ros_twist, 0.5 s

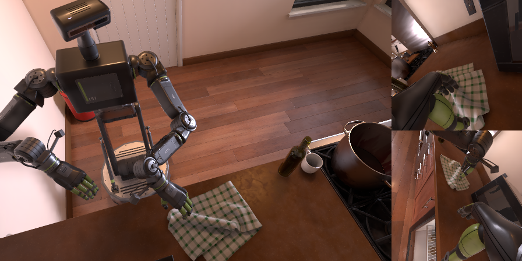R 470 -132 1082, 7 -5 -100, 57 82 0, 96, tips 15 -12 123, 21 106 124, 4 106 125, -13 107 122, -28 104 102. L 647 180 1026, 16 1 -99, -68 -72 -11, 66, tips 15 -6 125, 21 -87 125, 4 -86 125, -12 -86 122, -26 -83 111. Camera 929 140 1946, -55 20 -81, 30 95 3

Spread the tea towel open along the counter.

right_twist: {linear: {x: 0.000, y: 0.000, z: 0.000}, angular: {x: 0.00, y: 0.00, z: 0.00}}
right_gripper: {position: 0.096}
right_thumb: {thumb_x: 0.000, thumb_y: 0.000, thumb_z: 0.000}
right_index: {index_x: 0.000, index_y: 0.000, index_z: 0.000}
right_middle: {middle_x: 0.000, middle_y: 0.000, middle_z: 0.000}
right_ring: {ring_x: 0.000, ring_y: 0.000, ring_z: 0.000}
right_little: {little_x: 0.000, little_y: 0.000, little_z: 0.000}
left_twist: {linear: {x: -0.001, y: -0.019, z: -0.053}, angular: {x: -0.09, y: 0.17, z: 0.10}}
left_gripper: {position: 0.058}
left_thumb: {thumb_x: 0.000, thumb_y: -0.007, thumb_z: 0.000}
left_index: {index_x: 0.000, index_y: 0.005, index_z: 0.000}
left_middle: {middle_x: 0.000, middle_y: 0.004, middle_z: 0.000}
left_ring: {ring_x: 0.000, ring_y: 0.004, ring_z: 0.000}
left_little: {little_x: 0.000, little_y: 0.000, little_z: 0.000}
